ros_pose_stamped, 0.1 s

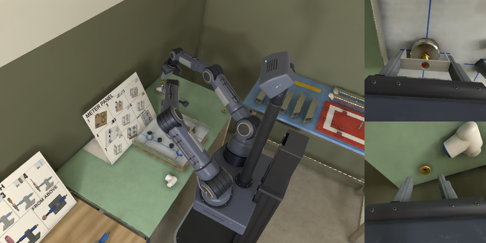R 708 -460 60, 34 -10 -93, 30 95 0, 50. L 476 -98 97, 0 0 -100, 0 100 0, 85. Base. Camera -79 997 1296, 28 -65 -70, -87 -48 10
right_pose: {position: {x: 0.7083, y: -0.4602, z: 0.0600}, orientation: {x: 0.151, y: 0.972, z: -0.026, w: 0.179}}
right_gripper: {position: 0.0497}
left_pose: {position: {x: 0.4760, y: -0.0981, z: 0.0968}, orientation: {x: 0.002, y: 1.000, z: 0.002, w: 0.002}}
left_gripper: {position: 0.0846}
base: {forward: 0.0000, left: 0.0000, turn_left: 0.000}

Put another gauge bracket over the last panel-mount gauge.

right_pose: {position: {x: 0.7086, y: -0.4601, z: 0.0597}, orientation: {x: 0.151, y: 0.972, z: -0.026, w: 0.178}}
left_pose: {position: {x: 0.4760, y: -0.0982, z: 0.0839}, orientation: {x: 0.002, y: 1.000, z: 0.001, w: 0.002}}
left_gripper: {position: 0.0747}
